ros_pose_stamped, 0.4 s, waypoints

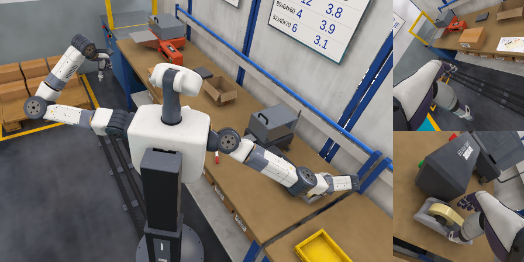R 214 -760 915, 6 -8 -99, 79 61 0, 70, tips 15 9 126, 21 93 127, 4 95 126, -12 97 122, -28 97 106. L 381 405 1347, 0 0 -100, -100 0 0, 96, tips 15 12 123, 21 -106 124, 4 -106 125, -13 -107 122, -28 -104 102. Base. Camera -673 -157 2055, 72 6 -69, 14 -99 6
right_pose: {position: {x: 0.2144, y: -0.7604, z: 0.9147}, orientation: {x: 0.440, y: 0.896, z: -0.023, w: 0.048}}
right_gripper: {position: 0.0698}
right_thumb: {thumb_x: 0.0151, thumb_y: 0.0091, thumb_z: 0.1261}
right_index: {index_x: 0.0208, index_y: 0.0928, index_z: 0.1268}
right_middle: {middle_x: 0.0041, middle_y: 0.0950, middle_z: 0.1255}
right_ring: {ring_x: -0.0123, ring_y: 0.0968, ring_z: 0.1217}
right_little: {little_x: -0.0278, little_y: 0.0969, little_z: 0.1060}
left_pose: {position: {x: 0.3814, y: 0.4049, z: 1.3468}, orientation: {x: 0.707, y: -0.707, z: 0.000, w: 0.000}}
left_gripper: {position: 0.0960}
left_thumb: {thumb_x: 0.0150, thumb_y: 0.0120, thumb_z: 0.1231}
left_index: {index_x: 0.0211, index_y: -0.1057, index_z: 0.1242}
left_middle: {middle_x: 0.0040, middle_y: -0.1062, middle_z: 0.1253}
left_ring: {ring_x: -0.0126, ring_y: -0.1069, ring_z: 0.1215}
left_little: {little_x: -0.0282, little_y: -0.1044, little_z: 0.1022}
base: {forward: 0.0000, left: 0.0000, turn_left: 0.000}

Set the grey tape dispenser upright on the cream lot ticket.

right_pose: {position: {x: 0.2146, y: -0.7602, z: 0.8880}, orientation: {x: 0.440, y: 0.896, z: -0.024, w: 0.048}}
right_gripper: {position: 0.0850}
right_thumb: {thumb_x: 0.0147, thumb_y: -0.0041, thumb_z: 0.1240}
right_index: {index_x: 0.0209, index_y: 0.0958, index_z: 0.1255}
right_middle: {middle_x: 0.0041, middle_y: 0.0959, middle_z: 0.1255}
right_ring: {ring_x: -0.0123, ring_y: 0.0972, ring_z: 0.1218}
right_little: {little_x: -0.0277, little_y: 0.0969, little_z: 0.1062}
left_pose: {position: {x: 0.3818, y: 0.4050, z: 1.3470}, orientation: {x: 0.707, y: -0.707, z: 0.000, w: 0.000}}
